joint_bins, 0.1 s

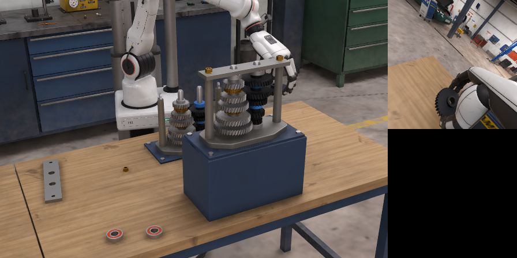R joints -45 11 91 -23 48 5, 531 459 1044, 1 1 -100, 84 54 1, 82, tips 22 14 177, 34 118 178, 8 118 178, -14 62 79, -31 59 72. Torso joints 425. Base. Camera 2159 -73 1676, -90 13 -43, 16 99 -2

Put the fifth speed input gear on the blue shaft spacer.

133 118 136 139 129 109 126 128 128 128 128 128 128 128 128 128 128 128 128 128 128 128 128 128 128 128
